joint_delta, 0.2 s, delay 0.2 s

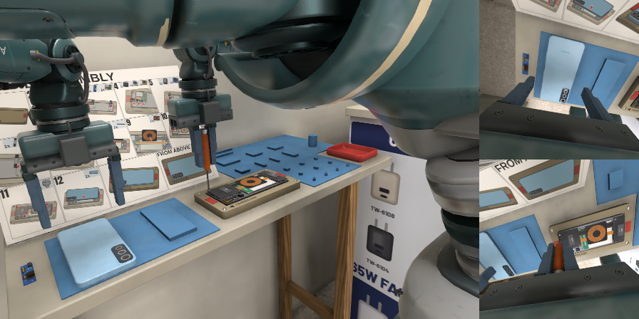R joints 89 -4 -93 84 -91 86 -89, 387 114 87, 0 0 -100, -5 -100 0, 15. L joints 85 79 -93 122 -95 84 43, 362 341 74, 0 0 -100, 1 -100 0, 92. Torso joints 390. Base. Camera -116 395 271, 77 -56 -31, -60 -80 -6

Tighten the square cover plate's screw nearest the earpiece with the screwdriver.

R500499497495501499277485
